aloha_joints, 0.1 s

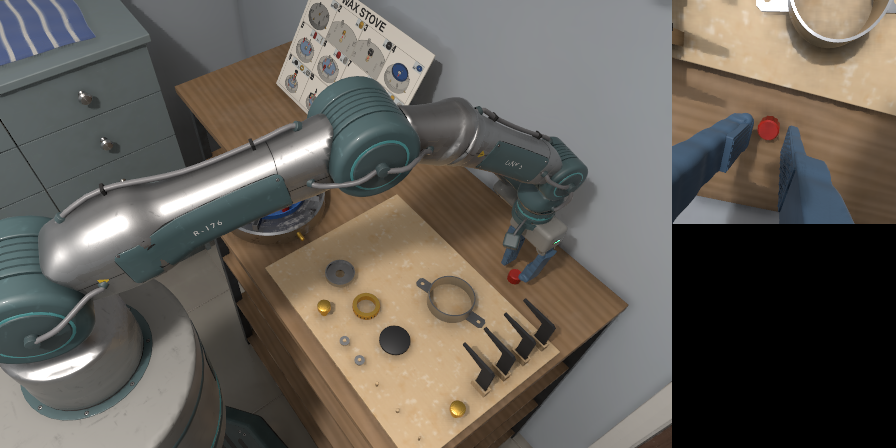R joints 22 72 52 0 56 -11, 711 -272 51, 0 0 -100, 19 98 0, 32. Torso joints 265. Camera 70 -460 893, 43 45 -78, 72 -69 -1
[0.380, 1.253, 0.915, 0.000, 0.972, -0.189, 0.36, 0.265]

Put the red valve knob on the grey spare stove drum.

[0.381, 1.242, 0.919, 0.000, 0.980, -0.191, 0.36, 0.245]
